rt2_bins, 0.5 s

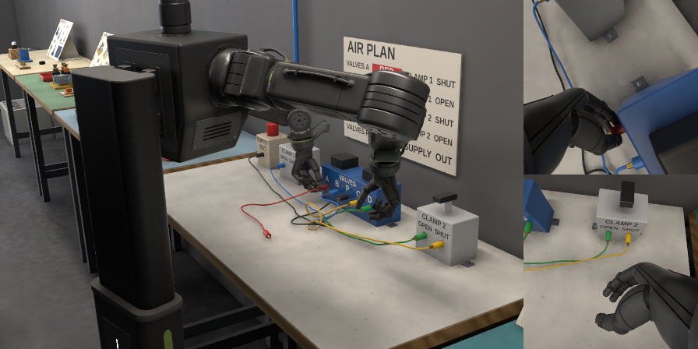R 313 -279 151, -27 61 -75, 62 -48 -62, 24, tips 13 21 105, 20 58 106, 6 58 105, -8 34 56, -18 33 50. L 556 94 50, -1 -70 -71, -4 -71 70, 7, tips 11 -29 104, 20 -50 106, 5 -48 105, -9 -36 47, -18 -35 43. Base. Camera -731 -1135 688, 62 71 -32, 74 -67 -5

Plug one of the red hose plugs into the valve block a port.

0 128 128 128 128 128 128 178 128 128 128 128 128 128 128 128 128 128 128 128 128 128 128 134 126 128 128 128 128 255 128 127 128 127 129 128 128 129 128 128 128 128 128 128 128 128 128 128
